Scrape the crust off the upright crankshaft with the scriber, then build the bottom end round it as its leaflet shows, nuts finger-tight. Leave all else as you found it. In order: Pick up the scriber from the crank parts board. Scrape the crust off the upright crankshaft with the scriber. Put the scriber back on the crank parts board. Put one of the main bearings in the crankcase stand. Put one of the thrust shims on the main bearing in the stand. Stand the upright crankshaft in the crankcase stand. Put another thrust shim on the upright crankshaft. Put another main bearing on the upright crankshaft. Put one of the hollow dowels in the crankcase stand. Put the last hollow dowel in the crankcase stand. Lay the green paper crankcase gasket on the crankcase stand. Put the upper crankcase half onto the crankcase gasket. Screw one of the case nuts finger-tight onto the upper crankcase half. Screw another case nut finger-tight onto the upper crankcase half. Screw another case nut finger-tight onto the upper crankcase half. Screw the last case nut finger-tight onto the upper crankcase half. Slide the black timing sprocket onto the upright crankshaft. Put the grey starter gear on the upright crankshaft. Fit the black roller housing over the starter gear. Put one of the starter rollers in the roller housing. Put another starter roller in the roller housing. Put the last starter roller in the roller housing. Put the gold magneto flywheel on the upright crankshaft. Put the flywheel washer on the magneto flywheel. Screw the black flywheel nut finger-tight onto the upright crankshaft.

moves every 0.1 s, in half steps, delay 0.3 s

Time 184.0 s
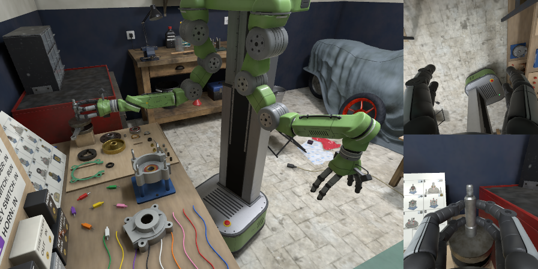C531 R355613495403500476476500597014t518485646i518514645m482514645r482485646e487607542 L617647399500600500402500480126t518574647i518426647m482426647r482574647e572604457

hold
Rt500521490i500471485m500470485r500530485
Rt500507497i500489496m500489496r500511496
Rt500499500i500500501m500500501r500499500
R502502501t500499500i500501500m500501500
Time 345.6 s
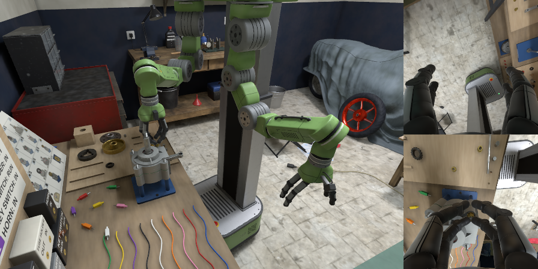C531 R455617438500600499591501542003t518491647i518509646m482509646r482491646e475573511 L585642384500600500400500497126t518574647i518426647m482426647r482574647e550600450

R516508499502608500500m500501501e506516491
R515508497502608498500r500499501e504510489
R513508494502608498500e504504489
R512508492502608498500e502502488
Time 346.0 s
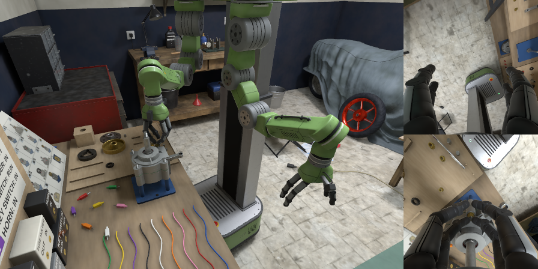C531 R458617439500600499594500466003t518491647i518509646m482509646r482491647e476577511 L585642384500600500400500497126t518574647i518426647m482426647r482574647e550599450

R510508490502608498500e501500486
R506508487502610498500m500502501r500498501e499500486
R504508491500586498500e498500487
R503508496500544498500
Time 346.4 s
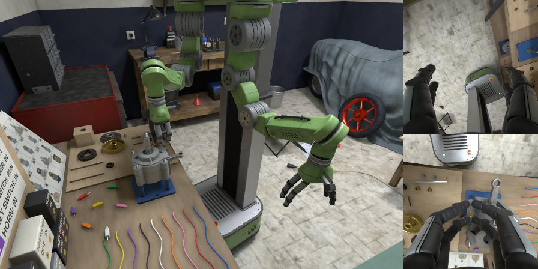C531 R461617436499600499543500410003t518491647i518509646m482509646r482491647e477578509 L585642384500600500400500497126t518574647i518426647m482426647r482574647e550599450

hold
hold
Rt500497500i500503500m500504501r500496500
Rt500493500i500507500m500509501r500491500
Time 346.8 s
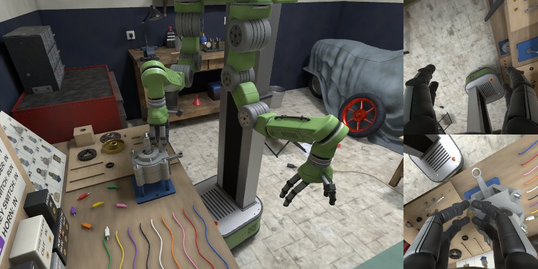C531 R461617434499600500495500400003t518491647i518509646m482510647r482490647e477577506 L585642384500600500400500497126t518574647i518426647m482426647r482574647e550600450

R501506504m500510501r500490500
Rm500507500
R499500506500492500500m500502500r500499500
R498502510500456500500m500499499r500502500
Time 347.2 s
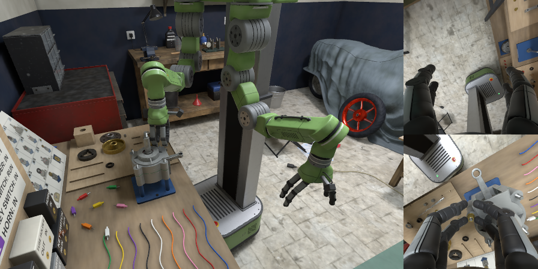C531 R461618434500600500495500400012t518486647i518514646m482515647r482485647e477578506 L585642384500600500400500497126t518574647i518426647m482426647r482574647e550600450

R497502516500416500500r500503500
R497500518500394500500m500498500
R493498517500392500500
R491498517500392500500
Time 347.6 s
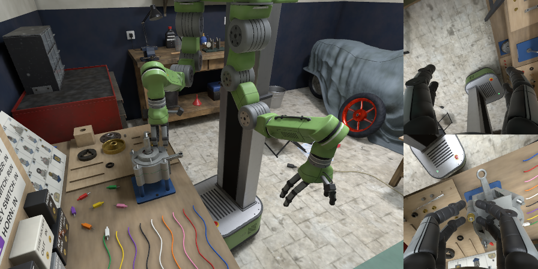C531 R461619435500600500516500401017t518484647i518516646m482518647r482482647e477578507 L585642384500600500400500497126t518574647i518426647m482426647r482574647e550599450

R489498514500392500500
R486500510500392500500e497472508 Le500502500
R484500507500390500500
R483500505500390500500
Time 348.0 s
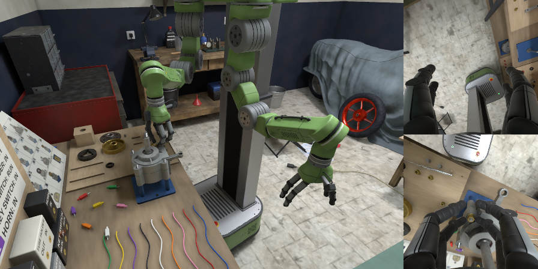C531 R459618438500600500581500441017t518484647i518516646m482516647r482484647e477575511 L585642384500600500400500497126t518574647i518426647m482426647r482574647e550599450

R484498501500392500500e495490495
R484496497500392500500
R487498496500392500500e494496491 Le500494500
R487498492498392500500
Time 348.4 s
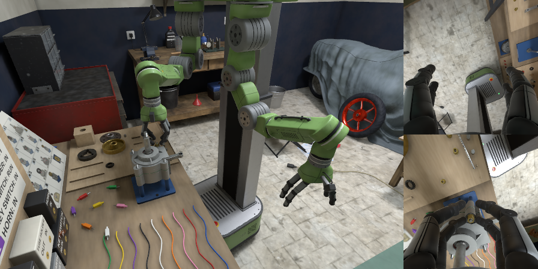C531 R456619439500600500599500516017t518484647i518516646m482516647r482484647e476570513 L585642384500600500400500497126t518574647i518426647m482426647r482574647e550600450

R490500490498392500500
R494498489498390502500e496492487
R498500487500398502500
R502502490500434500500
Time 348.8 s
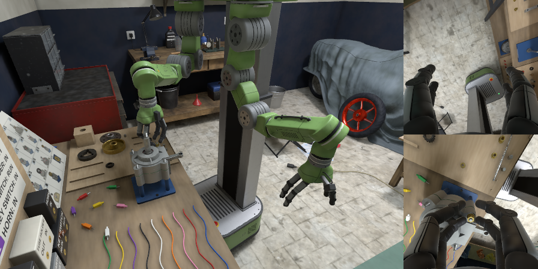C531 R453618437501600500559499581017t518484647i518516646m482516647r482484646e475568510 L585642384500600500400500497126t518574647i518426647m482426647r482574647e550599450

R502500498500474500500
hold
R501500504
Rt500503500i500498500m500497500r500502500
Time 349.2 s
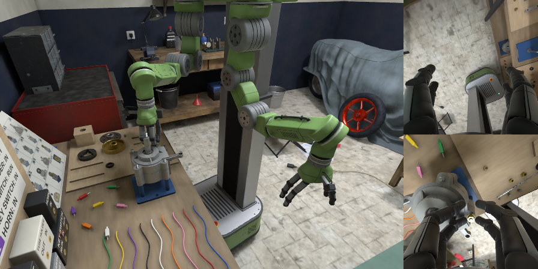C531 R452618434501600500505500600017t518484647i518516646m482516647r482484646e474565508 L585642384500600500400500497126t518574647i518426647m482426647r482574647e550599450

Rt500505500i500496500m500495500r500505500
Rt500505500i500496500m500494500
Rt500504500i500496500r500501500
Rt500502499i500498499m500496498r500504498
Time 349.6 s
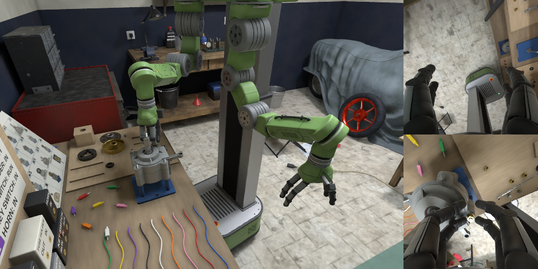C531 R452618435500600500504500600014t518486647i518516646m482515647r482485647e474566508 L585642384500600500400500497126t518574647i518426647m482426647r482574647e550599450

Rt500506497i500491496m500488494r500511495
Rt500510495i500485493m500481491r500518492
R500500502500502500500t500511494i500484492m500478489r500521490
R499500504500512500500t500509495i500486493m500478489r500521490
R502504511500548500500t500505497i500491496m500486494r500513494
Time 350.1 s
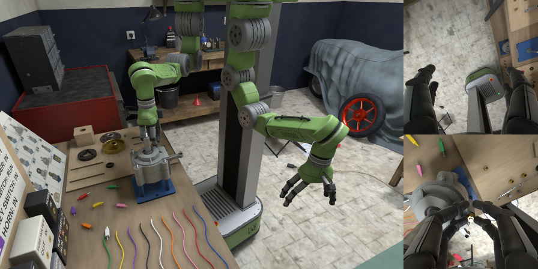C531 R452618435500600500505500600002t518492645i518510645m482512647r482487646e474566508 L585642384500600500400500497126t518574647i518426647m482426647r482574647e550599450

R503504517500586500500t500506497i500490496m500484493r500515494
R507504520500606500500t500507497i500489495m500483492r500516493
R509504518502608500500t500508496i500488494m500482491r500517492
R513504517502610500500t500509495i500487493m500481490r500518491
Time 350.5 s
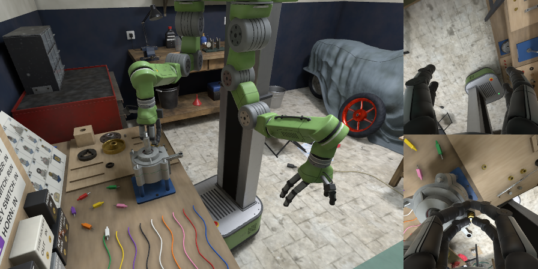C531 R452618435500600500518500598000t518494644i518506643m482509645r482491645e474566508 L585642384500600500400500497126t518574647i518426647m482426647r482574647e550599450

R514504513502610500500
R516504511502610500500t500509496
R517504507502608500500
R518504503502610500500
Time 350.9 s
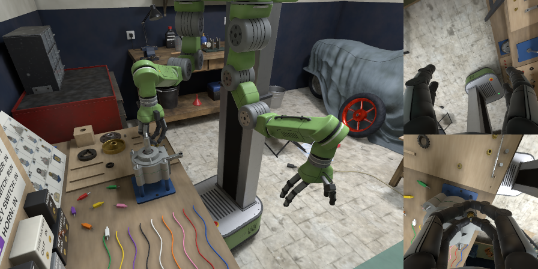C531 R454618438500600499581500558000t518494644i518505643m482509645r482491645e475572511 L585642384500600500400500497126t518574647i518426647m482426647r482574647e550599450

R518504501500610498500i500488494m500481491
R517504497500610498500t500508496i500489494m500482491r500517492e504512491
R515504495500608498500m500483491r500516492e504504491
R514504492502608498500t500507496i500490495m500483492e504500491
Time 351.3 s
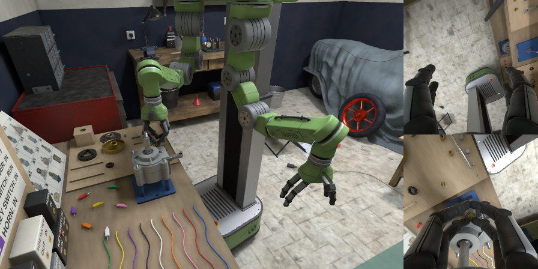C531 R457618439499600500599501485000t518494644i518505643m482509645r482491645e476576511 L585642384500600500400500497126t518574647i518426647m482426647r482574647e550599450

R510504490502610498500m500484492e503502486
R508504489500610498500r500515493e500500488
R506504489500602500500m500483492r500516493e500502490
R503504494500566500500t500508496i500488494m500482491r500517492
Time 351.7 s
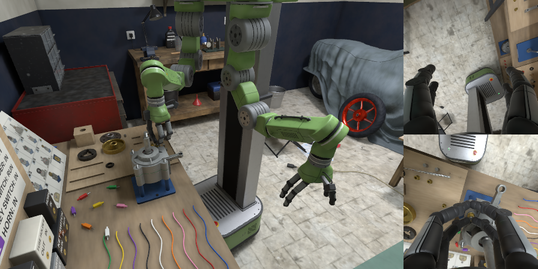C531 R460618437500600499560500420000t518494644i518505643m482509645r482491645e477578509 L585642384500600500400500497126t518574647i518426647m482426647r482574647e550599450

R502504500500528498500
hold
hold
hold
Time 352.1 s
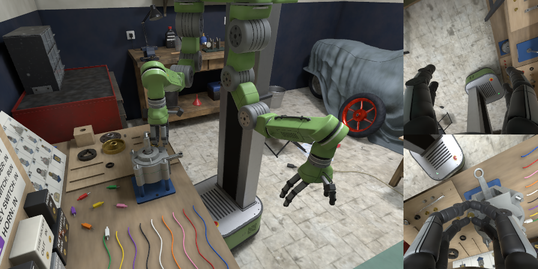C531 R461618434499600500498500400000t518494644i518505643m482509645r482491645e477578507 L585642384500600500400500497126t518574647i518426647m482426647r482574647e550600450

Rt500504498i500493497m500488494r500512495
Rt500496501i500503501m500499499r500501499
Rt500491502i500510503m500506501r500494501
Rt500491502i500510503m500508501r500492502
Rm500508502r500491502
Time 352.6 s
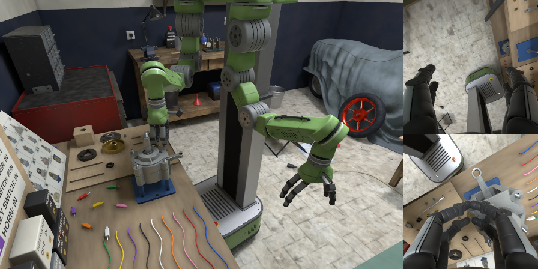C531 R461618434500600500495500400000t518494644i518505643m482509645r482491645e477578506 L585642384500600500400500497126t518574647i518426647m482426647r482574647e550600450

R501500504500492500500m500506502r500495501
R500498510500456500500m500502500r500499500
R499500516500416500500m500499500r500501500
R495500517500396500500m500499500
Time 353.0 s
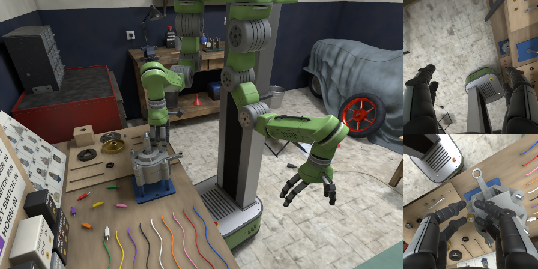C531 R461618434500600500496500400015t518484646i518515646m482516646r482483647e477578507 L585642384500600500400500497126t518574647i518426647m482426647r482574647e550600450

R493498517500392500500m500499500
R491498517500392500500
R487500514500390500500
R486500510500390500500
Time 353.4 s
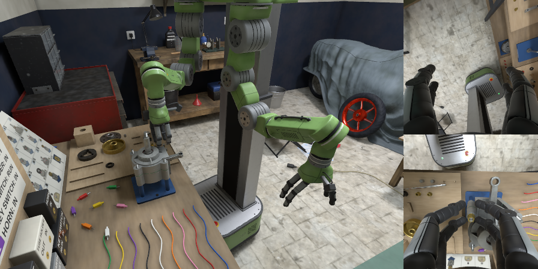C531 R460618437500600500552500414016t518484646i518515646m482516647r482483647e477576509 L585642384500600500400500497126t518574647i518426647m482426647r482574647e550600450

R485498505500392500500e495474505
R483498505500392500500
R484498501500392500500
R486500499500390500500
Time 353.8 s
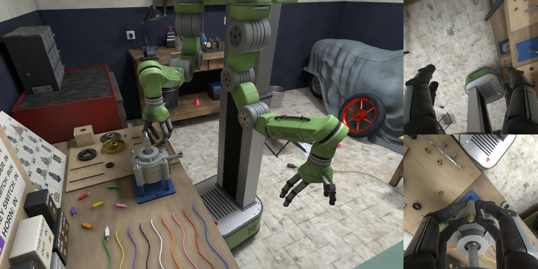C531 R458619439500600500597500477016t518484646i518515646m482516647r482484647e477573512 L585642384500600500400500497126t518574647i518426647m482426647r482574647e550600450

R487498494498390500500e493492493
R487498492498392500500e494500489
R490500490498392500500
R492498488500392500500
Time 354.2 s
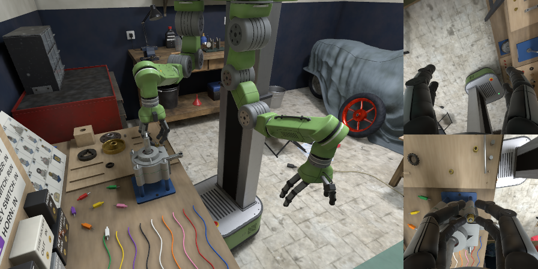C531 R454618438500600500585500552016t518484646i518515646m482516647r482484647e476568512 L585642384500600500400500497126t518574647i518426647m482426647r482574647e550599450

R498500487500398500500e497490485
R503502492500434500500e499502492
hold
R504500503500496502500
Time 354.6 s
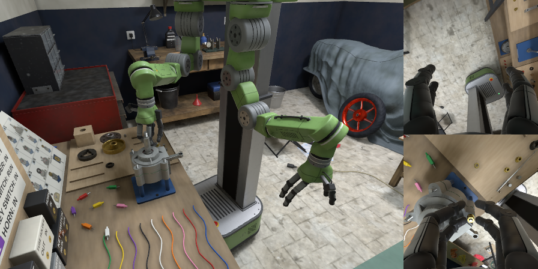C531 R452618436501600500524500597016t518484646i518515646m482516647r482484646e474566509 L585642384500600500400500497126t518574647i518426647m482426647r482574647e550599450

hold
hold
Rt500502500i500498500m500497500r500502500
R500500502500500500500t500504500i500495500m500495500r500505500
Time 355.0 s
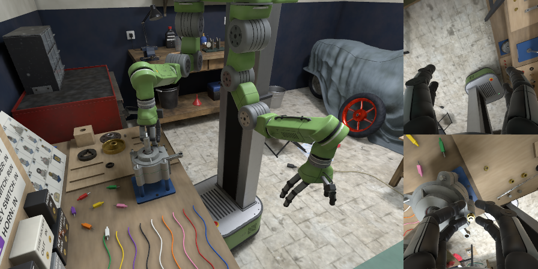C531 R452618435500600500505500600016t518484646i518515646m482516647r482484646e474566508 L585642384500600500400500497126t518574647i518426647m482426647r482574647e550600450

Rt500504500m500495500
Rt500504500i500496500m500496500r500505500
Rt500502499i500496498m500495498r500505498
Rt500507496i500488494m500486493r500514493
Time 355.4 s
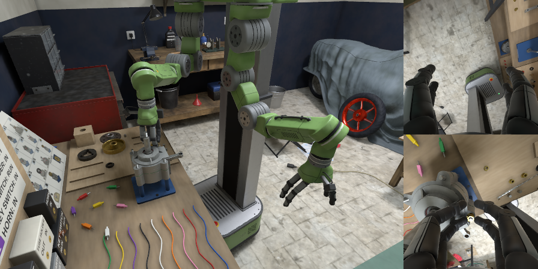C531 R452618435500600500504500600010t518487646i518513647m482513647r482486647e474566508 L585642384500600500400500497126t518574647i518426647m482426647r482574647e550600450

Rt500513493i500480489m500477488r500522488
R499500504500504500500t500512494i500483491m500477488r500523488
R501502506500514500500t500507497i500490495m500484493r500515493
R502502511500548500500t500508496i500489494m500483492r500516492
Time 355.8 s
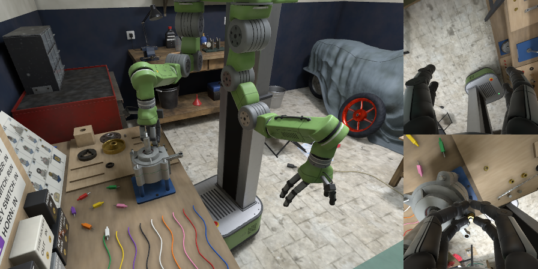C531 R452618435500600500505500600000t518492644i518505643m482510645r482489646e474566508 L585642384500600500400500497126t518574647i518426647m482426647r482574647e550600450

R503502515500584500500t500509496i500488493m500482491r500518491
R507502518500604500500t500510495i500486492m500481490r500519490
R509502518500610500500i500485492m500480489r500520490
R513502517502610500500t500511495i500484492m500479489r500521489
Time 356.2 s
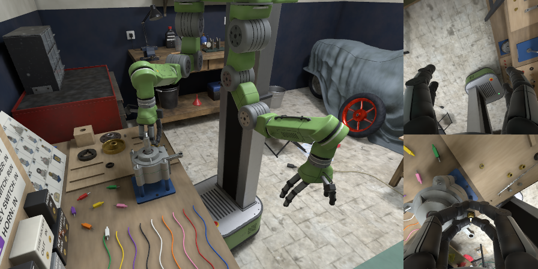C531 R452618436500600500527500596000t518493644i518504643m482508645r482491645e474567509 L585642384500600500400500497126t518574647i518426647m482426647r482574647e550600450

R514502513502610500500t500512494i500483491m500478488r500522488
R516502511502610500500t500513493i500482490m500477487r500523487
R517502507500610500500i500482489m500476487r500524487
R518502503500610498500i500483490m500477487r500523487
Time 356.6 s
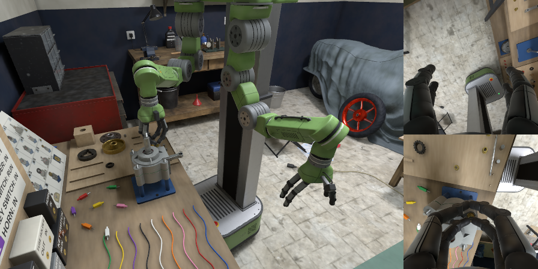C531 R454618438500600500586500550000t518493644i518503643m482508645r482491645e475572511 L585642384500600500400500497126t518574647i518426647m482426647r482574647e550600450

R516502501500610498500t500512493
R517502497502608498500t500512494r500522488e504508491
R515502495502608500500m500478488e504498491
R514502492500608500500m500477487e504498491
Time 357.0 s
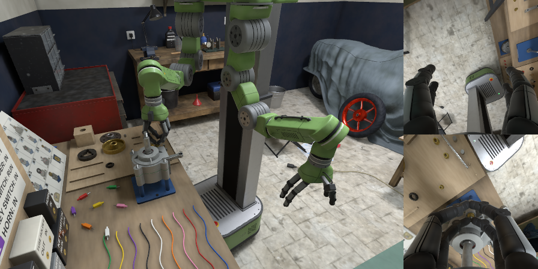C531 R458618439500600499597500474000t518493644i518503643m482508645r482491645e476577511 L585642384500600500400500497126t518574647i518426647m482426647r482574647e550600450

R510502490500608498500e501498492
R508502489500608498500m500478488e498500487
R504502489500600498500e498500487
R503502494500566500500i500484491
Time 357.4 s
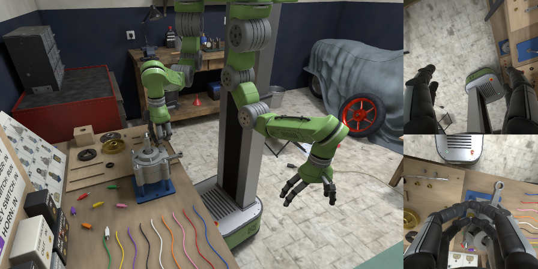C531 R460618437499600500551500414000t518493644i518503643m482508645r482491645e477578509 L585642384500600500400500497126t518574647i518426647m482426647r482574647e550599450

hold
hold
hold
Rt500510495i500486492m500481490r500519490
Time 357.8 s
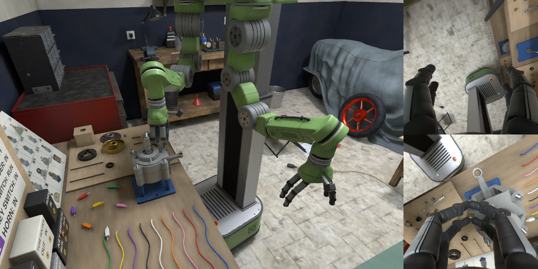C531 R461618434499600500495500400000t518493644i518503643m482508645r482491645e477578506 L585642384500600500400500497126t518574647i518426647m482426647r482574647e550600450

Rt500503499i500496498m500491496r500509496
Rt500494502i500508503m500503501r500497501
Rt500491503i500512504m500508502r500493502
Rt500493502i500511503m500509502r500491502
Rm500509502r500491502
Rr500497501
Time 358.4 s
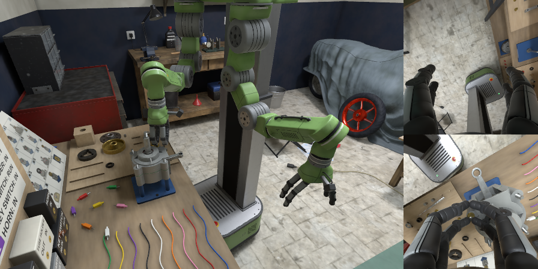C531 R461618434499600500495500400002t518490645i518507644m482509645r482491645e477578507 L585642384500600500400500497126t518574647i518426647m482426647r482574647e550600450

Rm500501500
R499500506500476500500m500499500r500501500
R498500512500436500500
R497500518500404500500
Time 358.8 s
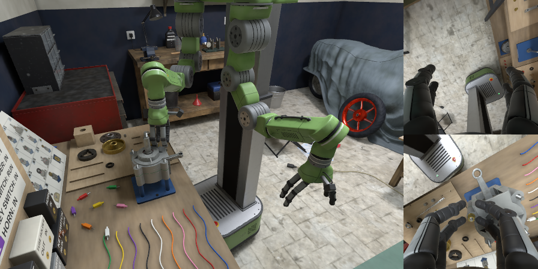C531 R461618434500600500495500400016t518484647i518516647m482518647r482482647e477578507 L585642384500600500400500497126t518574647i518426647m482426647r482574647e550600450

R495498517500392498500
R493498517500392500500
R489498514500392500500
R488498512500392500500
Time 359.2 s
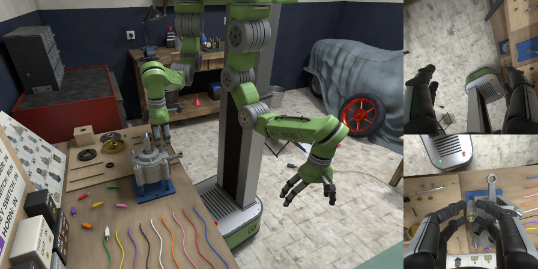C531 R461619436500600500543500410016t518484647i518516647m482517647r482483647e477577509 L585642384500600500400500497126t518574647i518426647m482426647r482574647e550600450

R484500509500390500500e497476508
R485500505500390500500e495472505 Le500498500
R483498503500392500500e494478501 Le500502500
R484498499498392500500e495492495
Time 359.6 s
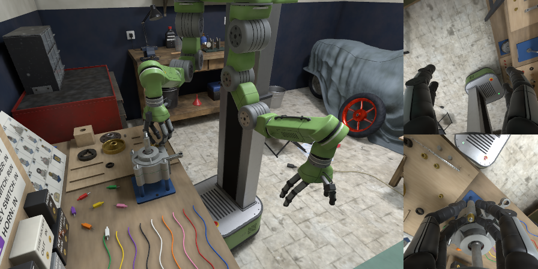C531 R458618439500600500594500467016t518484647i518516647m482516647r482483647e477573512 L585642384500600500400500497126t518574647i518426647m482426647r482574647e550600450

R487498496498392500500
R487498494500392500500e494494489
R487498492500390500500
R492500488500390500500
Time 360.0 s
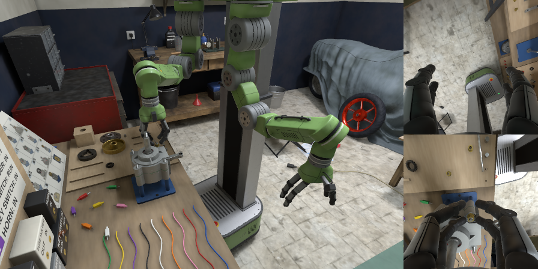C531 R455618438500600500590500543016t518484647i518516647m482516647r482483647e476569512 L585642384500600500400500497126t518574647i518426647m482426647r482574647e550600450

R496500487498392500500e496490487
R502502490498416500500e500498490
R503502494500456502500r500499500
R502500500500486502500
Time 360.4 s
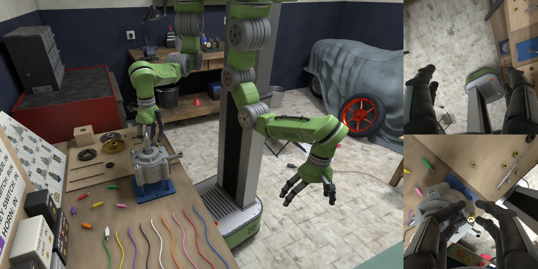C531 R452618436500600500533500594016t518484647i518516647m482516647r482484647e474566509 L585642384500600500400500497126t518574647i518426647m482426647r482574647e550600450

hold
hold
hold
hold
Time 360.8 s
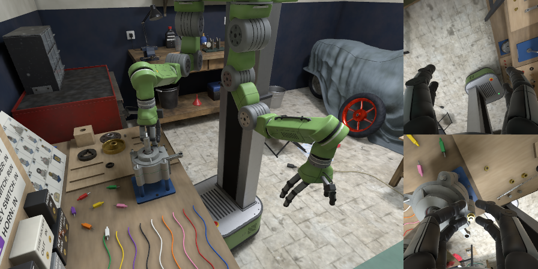C531 R452618435500600500504500600016t518484647i518516647m482516647r482484646e474566508 L585642384500600500400500497126t518574647i518426647m482426647r482574647e550600450

hold
hold
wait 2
Rt500505500i500495500m500495500r500504500
hold
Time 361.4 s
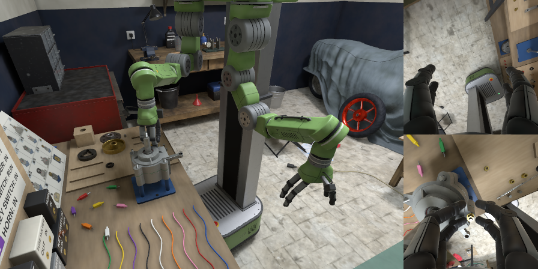C531 R452618435500600500504500600016t518484647i518516647m482516647r482484646e474566508 L585642384500600500400500497126t518574647i518426647m482426647r482574647e550600450

Rt500505500i500495500m500495500r500505500
Rt500502499i500498499m500497499r500502499
Rt500505497i500492496m500491496r500509496
Rt500509495i500486493m500484492r500515493
R502498502500502500500t500507497i500489495m500487494r500513494
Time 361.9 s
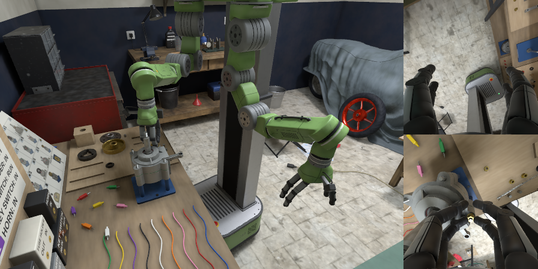C531 R452618435500600500505500600006t518490647i518511647m482512647r482487647e474566508 L585642384500600500400500497126t518574647i518426647m482426647r482574647e550600450

R501502504500504500500t500502500i500497500m500495499r500505499
R501502506500522500500i500496499m500494498r500506498
R504502513500560500500t500503499i500495498m500492497r500508497
R505502517500592500500t500505497i500493496m500491496r500509496
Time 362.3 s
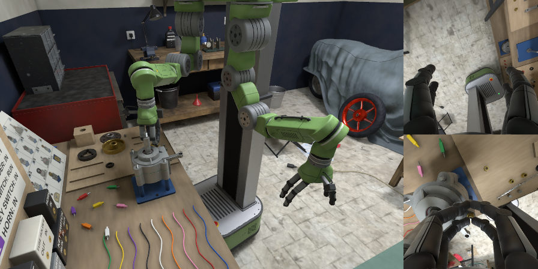C531 R452618435500600500505500600000t518494644i518506644m482508645r482491645e474566508 L585642384500600500400500497126t518574647i518426647m482426647r482574647e550600450

R509502518500606500500t500506497i500492496m500490495r500510495
R511502516502610500500t500506497i500491496m500488495r500511495
R514502513502610500500t500507497i500490495m500487494r500513494 Le500492500
R514502511500608500500
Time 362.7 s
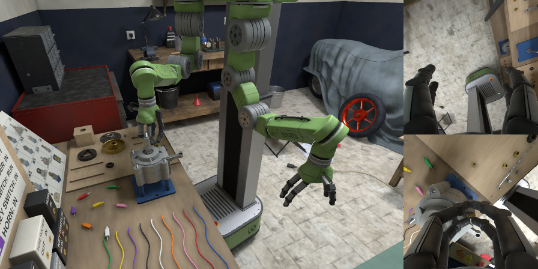C531 R453618437500600499550500587000t518493645i518505644m482508645r482491645e475568510 L585642384500600500400500497126t518574647i518426647m482426647r482574647e550600450

R517502509500608500500
R517502505500608498500
R518502501500610498500r500512494
R516502499502608498500t500506497i500491496m500488494r500512495
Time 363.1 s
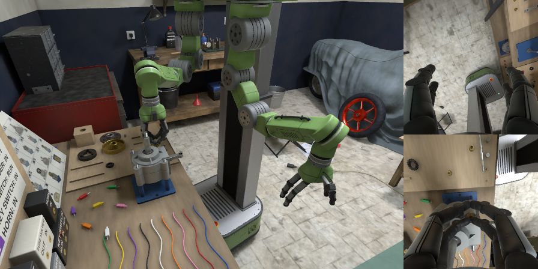C531 R455618439500600499596501527000t518494645i518505644m482508645r482491645e476573511 L585642384500600500400500497126t518574647i518426647m482426647r482574647e550599450

R515502495502608498500e504510489
R514504492500608500500t500507497m500488495e504502489
R512504492500608500500t500505498i500495498m500492497r500508497e504504489
R508504489500608498500t500507497i500493497m500491497r500509496e501502486
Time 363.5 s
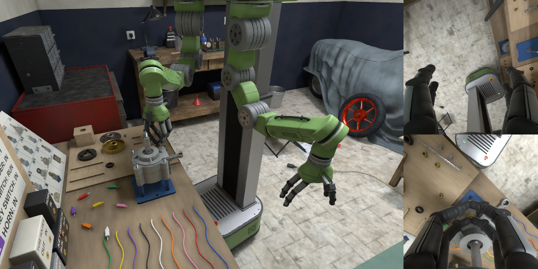C531 R459618438500600500582500443000t518494644i518503643m482506644r482494644e477578510 L585642384500600500400500497126t518574647i518426647m482426647r482574647e550599450

R506504489500608498500t500506498i500495498m500492498r500508497e499500486
R504506491500592498500t501497501i500506503m500504503r500498502e498498487
R501506496500552498500m500505504r500497503e499498494
Rt500497501m500506504r500496503
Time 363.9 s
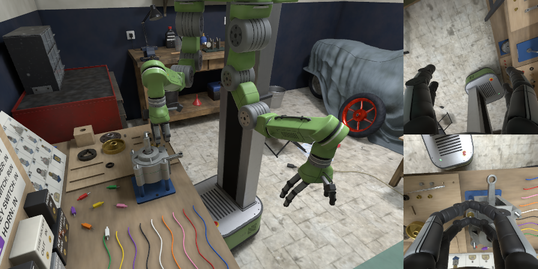C531 R461618435500600499528500404000t518494645i518503643m482505644r482493644e477578508 L585642384500600500400500497126t518574647i518426647m482426647r482574647e550599450

Ri500502501
Rm500500499
Rt500495501i500505501m500503499r500496500
R499502504500500500500t500493500i500507500m500504499r500495499
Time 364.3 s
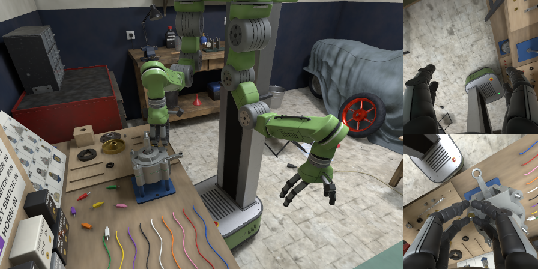C531 R461618434500600500495500400003t518491646i518509646m482511648r482490647e477577507 L585642384500600500400500497126t518574647i518426647m482426647r482574647e550599450

Rr500496499
hold
hold
hold
